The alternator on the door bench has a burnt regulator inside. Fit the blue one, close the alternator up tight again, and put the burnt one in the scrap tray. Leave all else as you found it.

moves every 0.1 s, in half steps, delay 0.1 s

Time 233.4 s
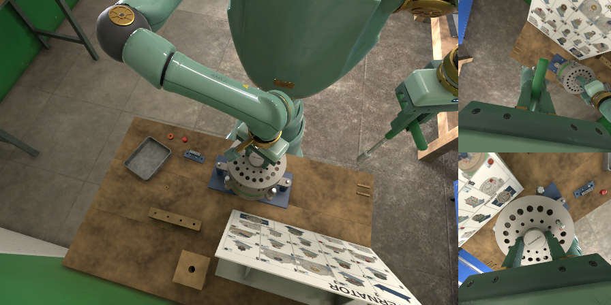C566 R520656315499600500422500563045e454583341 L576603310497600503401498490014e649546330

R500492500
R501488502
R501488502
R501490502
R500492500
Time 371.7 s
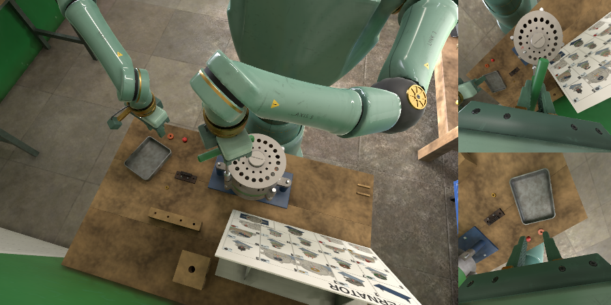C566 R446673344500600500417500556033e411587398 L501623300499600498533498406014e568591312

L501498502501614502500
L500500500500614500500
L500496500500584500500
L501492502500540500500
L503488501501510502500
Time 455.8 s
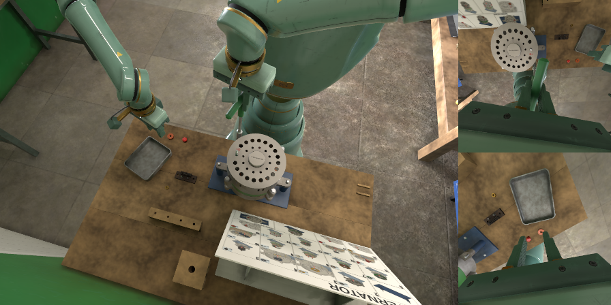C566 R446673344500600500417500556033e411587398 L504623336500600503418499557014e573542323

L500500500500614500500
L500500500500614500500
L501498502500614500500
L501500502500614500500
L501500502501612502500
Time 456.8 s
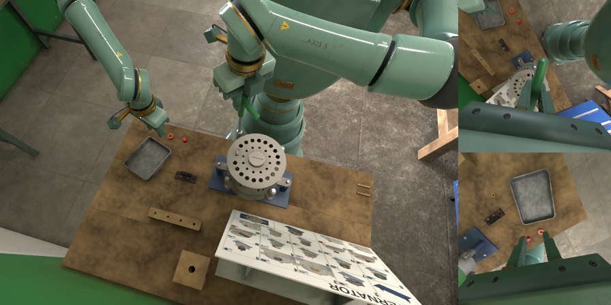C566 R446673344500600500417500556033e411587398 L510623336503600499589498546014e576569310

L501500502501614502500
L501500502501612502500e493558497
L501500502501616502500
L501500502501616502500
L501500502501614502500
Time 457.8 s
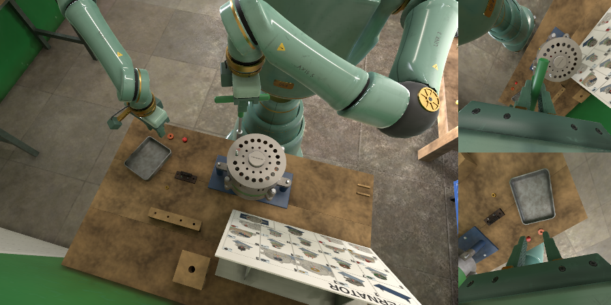C566 R446673344500600500417500556033e411587398 L507623330498600498499498400014e572591310

L501500502500614500500e498506501
L502500499502614499500
L500498500502604499500
L501494502500562500500
L501490502
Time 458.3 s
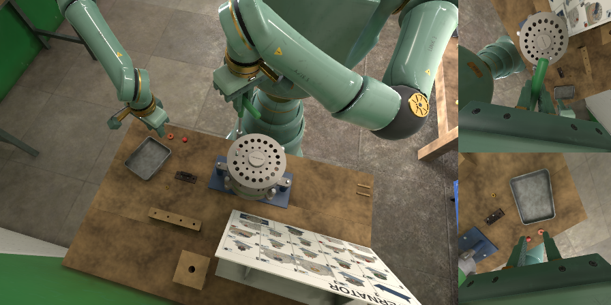C566 R446673344500600500417500556033e411587398 L504623332498600501417499444014e571594311

L501498502500500500500
hold
hold
hold
hold
hold
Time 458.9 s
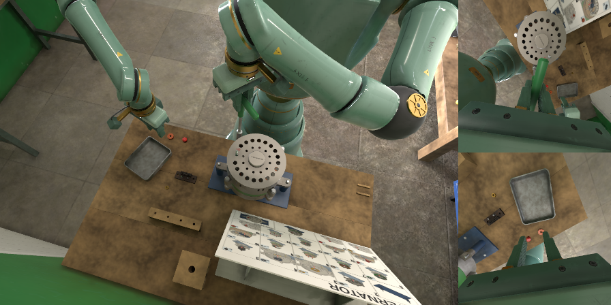C566 R446673344500600500417500556033e411587398 L504623332498600501416499446014e571595311

hold
L501498502500502500500
L501496502
L501490502500502500500
L501484502500494500500
L501484502500456500500
L503492501500416500500
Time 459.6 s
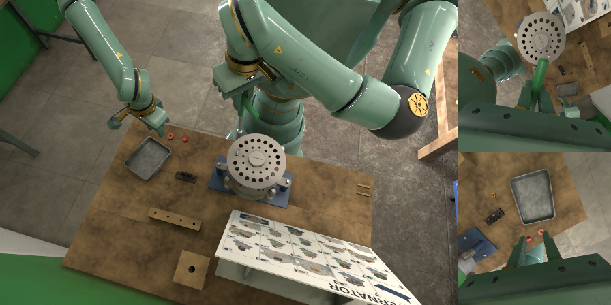C566 R446673344500600500417500556033e411587398 L504622332498600501416499446014e571593311

L503496501500396500500
L502498499500390500500e510458494
L501498502500390500500
L501498502500388500500
L501496502498390501500
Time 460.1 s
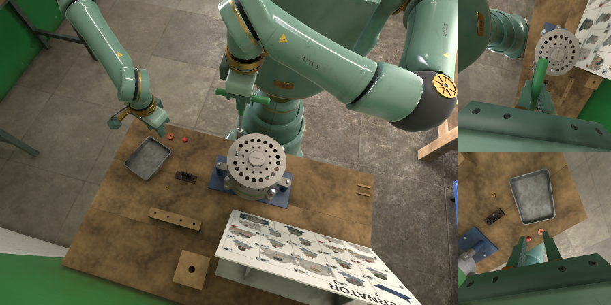C566 R446673344500600500417500556033e411587398 L507621330498600499489499401014e574583309

L501496502500390500500
L498498501500390500500
L498498501500390500500
L500498500499390498500
L501498502499390498500
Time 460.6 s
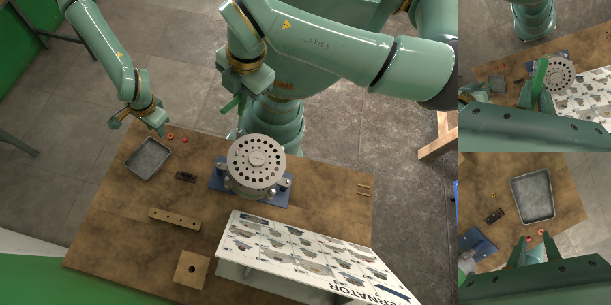C566 R446673344500600500417500556033e411587398 L510621332500600497578499437014e576569310

L501498502500388500500
L501496502500390500500
L500496500500390500500
L500496500499392498500
L500498500499390498500
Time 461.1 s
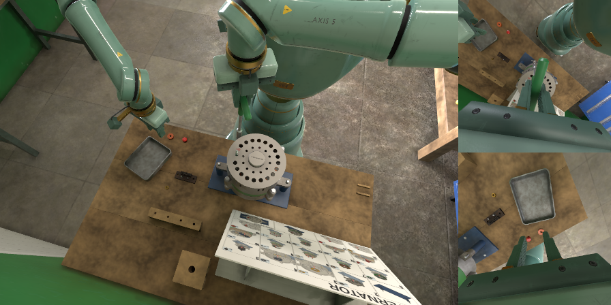C566 R446673344500600500417500556033e411587398 L511621335503600499595498532014e576555315

L500498500498390501500
L500498500498388501500
L503498501500390500500
L502498499500390500500e490464530
L500498500500392500500e494482516
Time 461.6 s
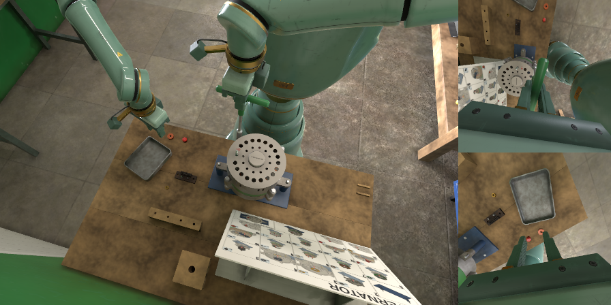C566 R446673344500600500417500556033e411587398 L508621337503600501524498597014e574543323

L500496500500390500500e496496505
L502498499500390500500e498500501
L503498501500390500500e500500500
L501498502500390500500e499502498
L501498502500390500500e499502498
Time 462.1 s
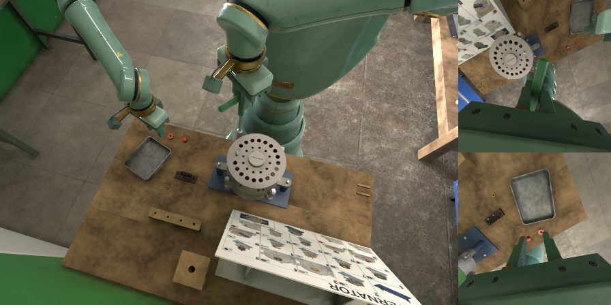C566 R446673344500600500417500556033e411587398 L505621336501600503432498573014e574540325

L501498502500390500500e500500500
L503498501500390500500e502500499
L503498501500394500500e500492507
L503498501500404500500
L501500502500420500500
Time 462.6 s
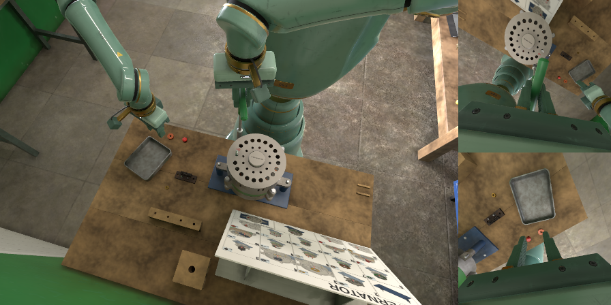C566 R446673344500600500417500556033e411587398 L504621333498600503401499483014e574540325

L501498502498440501500
L501498502498458501500
L500496500500478500500
L500498500
hold
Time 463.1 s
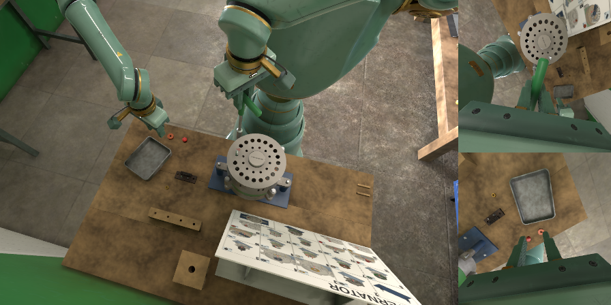C566 R446673344500600500417500556033e411587398 L505621332497600501422498438014e572535331

L501498502499500498500
L501498502
hold
hold
hold
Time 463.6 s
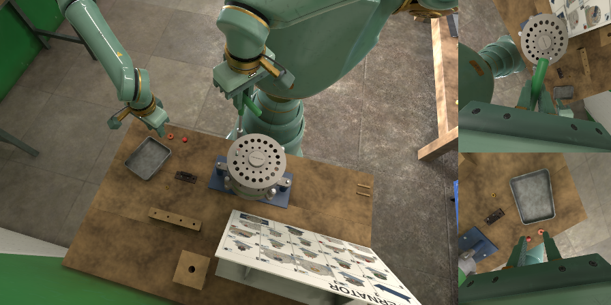C566 R446673344500600500417500556033e411587398 L505621332498600501422499438014e571535331

L501500502
L500502500501500502500
L500506500
L500508500
L501508502498524501500
L501504502498568501500
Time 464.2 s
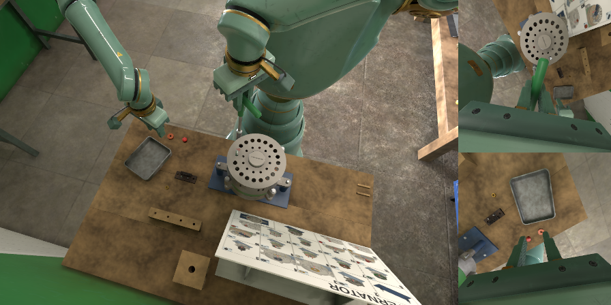C566 R446673344500600500417500556033e411587398 L505623331497600501422499438014e571536330

L500500500501600502500
L499498498501612502500
L500498500501612502500
L500498500500612500500
L500498500500612500500
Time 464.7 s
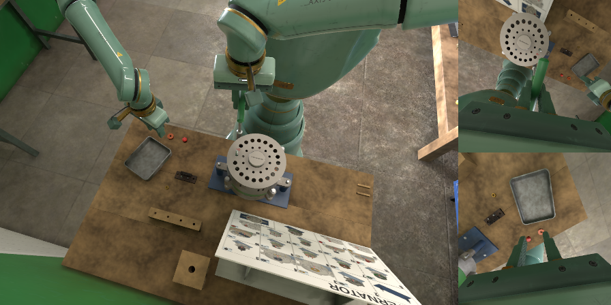C566 R446673344500600500417500556033e411587398 L504623334499600503401498515014e574545321

L500500500500612500500
L501500502500614500500
L501500502500614500500
L501500502500614500500
L501500502500612500500
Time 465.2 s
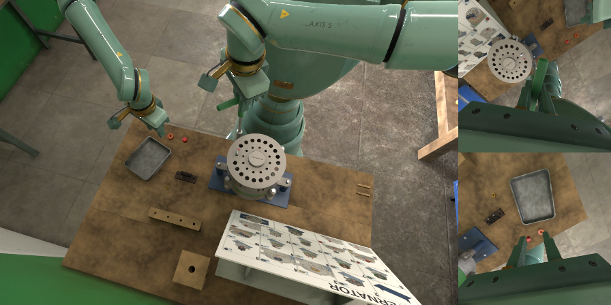C566 R446673344500600500417500556033e411587398 L506623337502600503461498592014e576559313

L503500501500614500500
L503500501500614500500
L501500502498614501500
L501500502498614501500e493558493
L501500502498590501500
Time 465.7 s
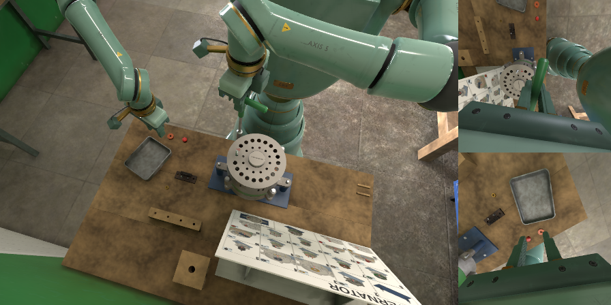C566 R446673344500600500417500556033e411587398 L509623337503600500558498582014e576572309

L501500502501548502500
hold
L499500503
hold
L499500503500518500500
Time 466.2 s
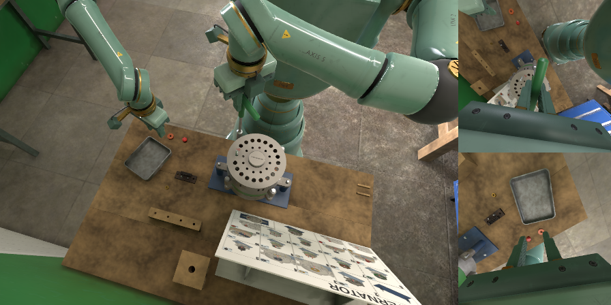C566 R446673344500600500417500556033e411587398 L510623336503600499585498553014e575577309

L499500503500548500500
L499500503501568502500
L500500500501574502500
L500500500501576502500e496542500
L501500502501578502500
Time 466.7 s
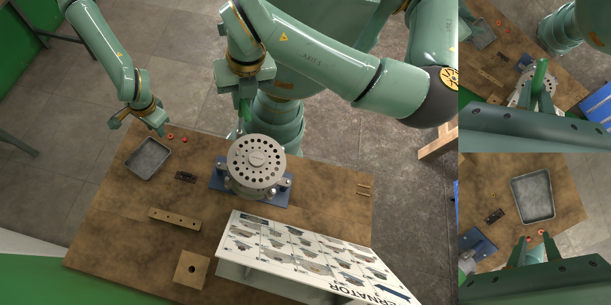C566 R446673344500600500417500556033e411587398 L511623334503600498599498516014e574582309

L501500502499576503500
L501500502499576503500
L501500502501566502500
L500500500501548502500
L498500501501536502500
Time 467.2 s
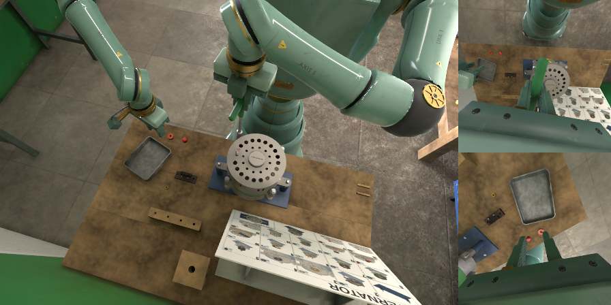C566 R446673344500600500417500556033e411587398 L511623332501600497590498456014e573589310

L499500503501530502500
L501500502501528502500e498502501
L501500502500530500500
L501500502500530500500
L501500502500530500500
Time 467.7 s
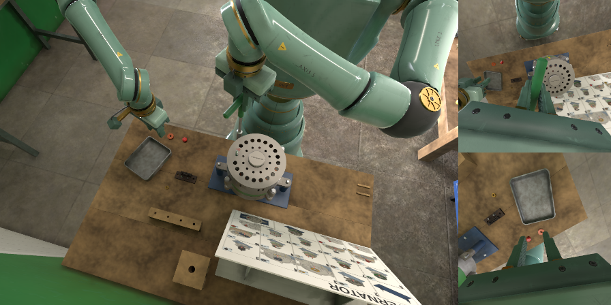C566 R446673344500600500417500556033e411587398 L510623332500600497577498436015e573590310

L500500500500530500500e500500500
L500500500501530502500
L501500502501528502500
L501500502500530500500e498502501
L500498500500492500500e500498500
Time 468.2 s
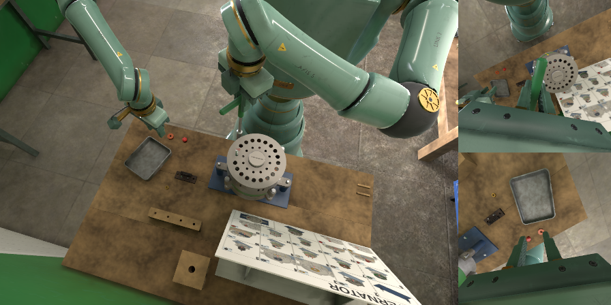C566 R446673344500600500417500556033e411587398 L510623331499600497561499421015e573591310

hold
hold
hold
hold
L501490502
L501480502501492502500
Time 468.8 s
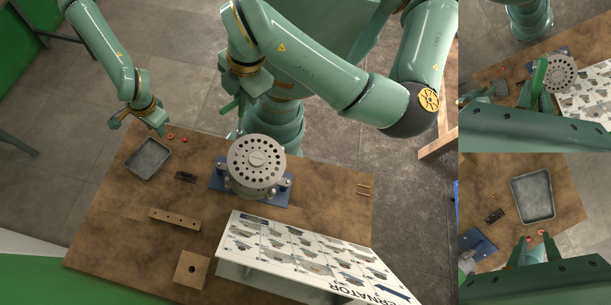C566 R446673344500600500417500556033e411587398 L510623331499600497564498423014e572591310

L501466502501454502500
L500456500500412500500
L503452498500392500500
L508458497500388500500e520420502
L525472491500388500500
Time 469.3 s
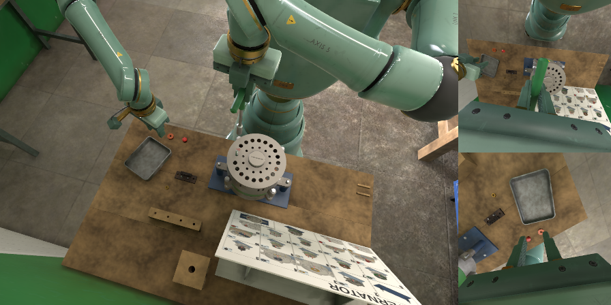C566 R446673344500600500417500556033e411587398 L511614333500600497597499475014e575577309

L540486489502388499500
L552494486502388499500
L554498485502386499500
L554498485500388500500e559452503
L552498486500388500500e559452507
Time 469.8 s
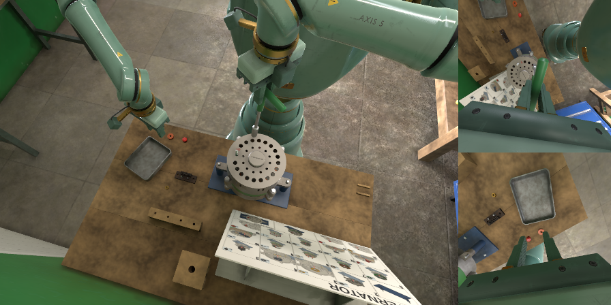C566 R446673344500600500417500556033e411587398 L521612333502600500572499569014e587560309

L555496486502388499500
L557496485502388499500
L555498489502394499500
L548500491502406499500
L535498492502432499500
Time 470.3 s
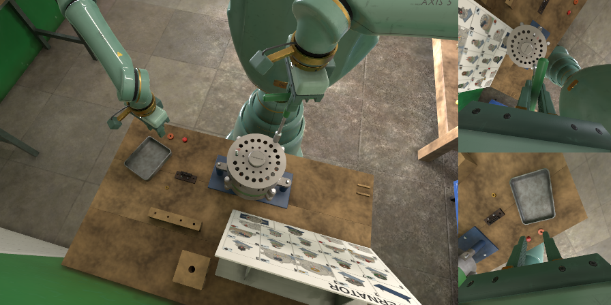C566 R446673344500600500417500556033e411587398 L532612330501600502482498598014e603547313

L522498493500456500500
L511498498499480498500
L503498501499494498500
hold
hold
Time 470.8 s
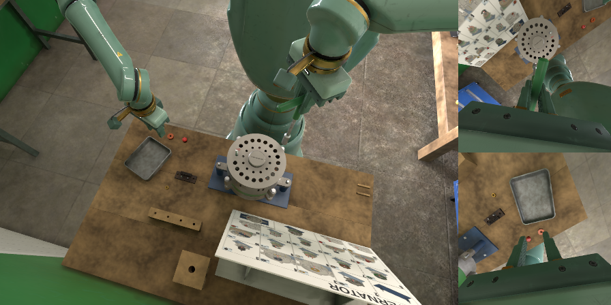C566 R446673344500600500417500556033e411587398 L535612329501600503455498589014e607542316

hold
L503506501500484500500
L503514501500470500500
L501522502500462500500
L502528503500462500500
L504530502500468500500
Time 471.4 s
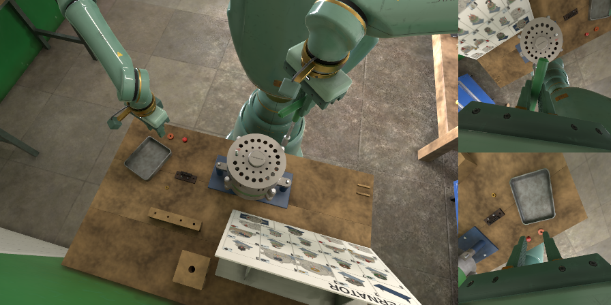C566 R446673344500600500417500556033e411587398 L535615328501600503440498580014e606542316

L503528501500478500500
L501522502500488500500
L499514503
L501506502
hold
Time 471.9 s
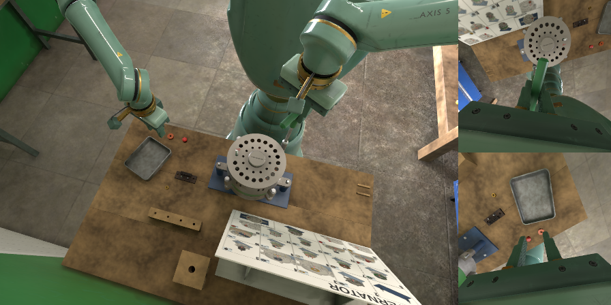C566 R446673344500600500417500556033e411587398 L535621328500600503427498568014e604542316

L501498502
hold
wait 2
L501500502
L501504502
L501506502
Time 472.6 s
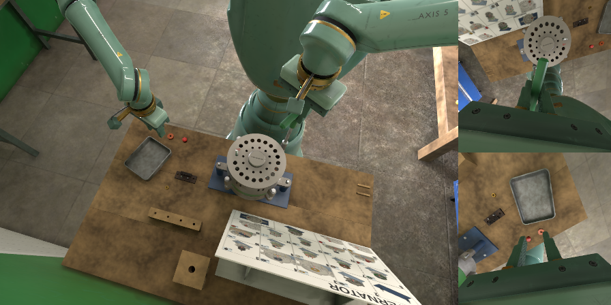C566 R446673344500600500417500556033e411587398 L535622328500600503427498568014e604543315

L501508502
L501506502
hold
hold
hold
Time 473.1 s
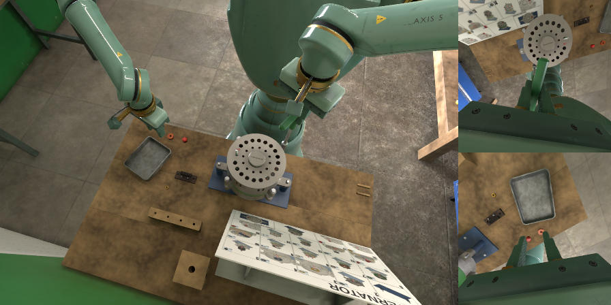C566 R446673344500600500417500556033e411587398 L535624329500600503427498568014e604543315

L500498500500530500500
L500498500500560500500
L500498500500574500500
L501498502500576500500
L499498503498576501500
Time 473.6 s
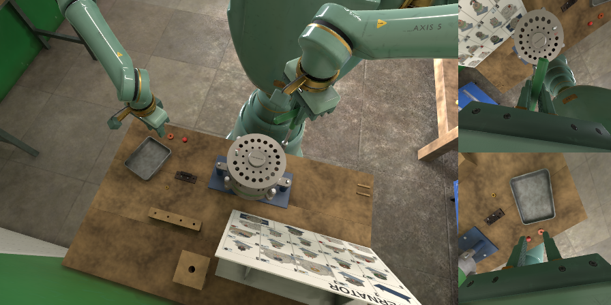C566 R446673344500600500417500556033e411587398 L536624329502600503460498592014e605548312

L499498503498574501500
L500498500501574502500
L500498500501574502500
L498498501501576502500
L499496503499576503500
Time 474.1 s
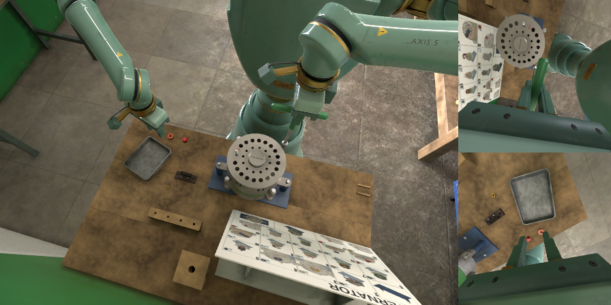C566 R446673344500600500417500556033e411587398 L539624330503600501526498596014e606556308

L499496503499576503500
L499496503501578502500
L499496503501578502500
L499498503501574502500
L499496503501558502500
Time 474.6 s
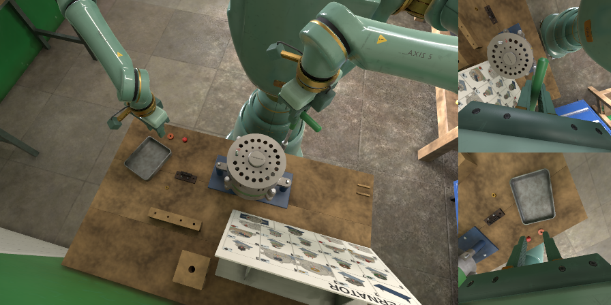C566 R446673344500600500417500556033e411587398 L540624328503600499581498559014e607564306

L499496503501540502500
L499496503501530502500
L499496503501530502500
L499496503501530502500e500524496
L499496503501530502500
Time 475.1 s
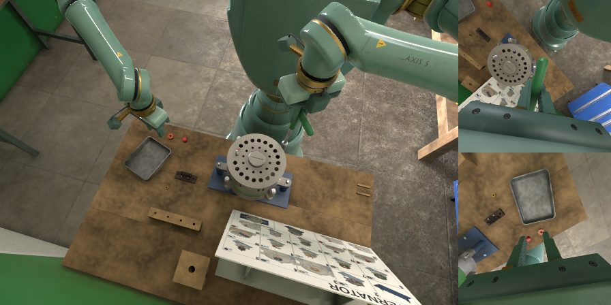C566 R446673344500600500417500556033e411587398 L541624327503600498595498532014e607569305

L499496503501530502500
L499496503501530502500
L499496503501530502500
L499498503501530502500
L499498503501530502500
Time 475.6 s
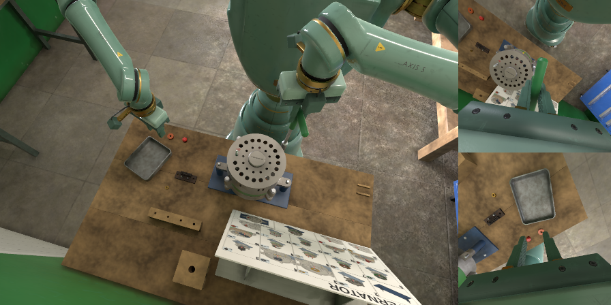C566 R446673344500600500417500556033e411587398 L541624327502600498599498510014e606573304

L499498503501530502500
L499498503501530502500
L501498502500496500500
hold
hold
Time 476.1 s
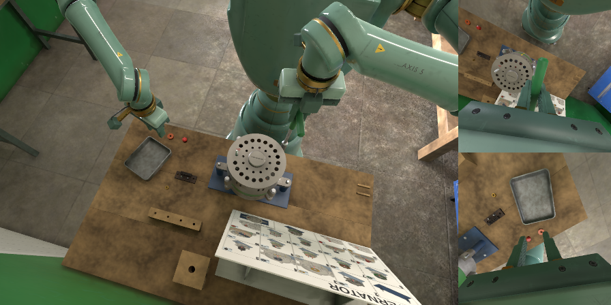C566 R446673344500600500417500556033e411587398 L541624326502600497600498501014e606574304

hold
L500498500
R501502502
R503516508500498500500 L500490500
R505536518500496500500 L503480501501494502500
R507560529500494500500 L514466496501462502500
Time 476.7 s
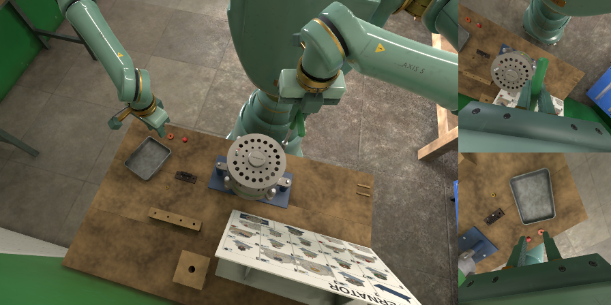C566 R446675345500600500417500555033e411587398 L541623326502600498600498501014e606573304

R510574534500492500500 L525458491500426500500
R511574536498492501500 L530452488500406500500
R510568534498492501500 L532452487500400500500
R504550526499494498500 L532456487501402497500
R502530515499496498500 L535458487501400497500
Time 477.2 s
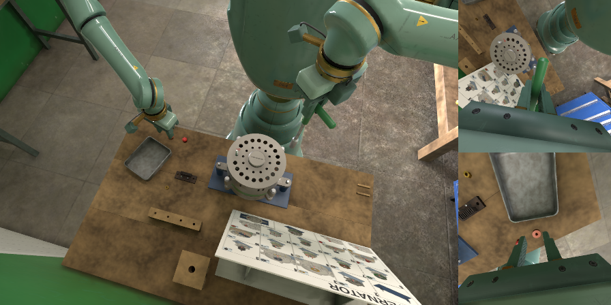C566 R448692353499600500413499550033e411594396 L546613326502600499580499559014e615559308

R503512508 L538464485500400500500
L540470484500402500500
L544476484502400499500
L546482483502400499500
L547488480499400498500
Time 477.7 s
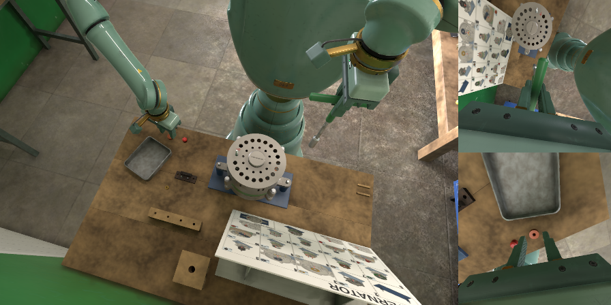C566 R449697355500600500412500548033e412596396 L554605323502600503503497600014e626545318

L548492479499400498500
L551494480500400500500
L554496480500400500500
L552498481500402500500e540498526
L550500482501404497500e542514514
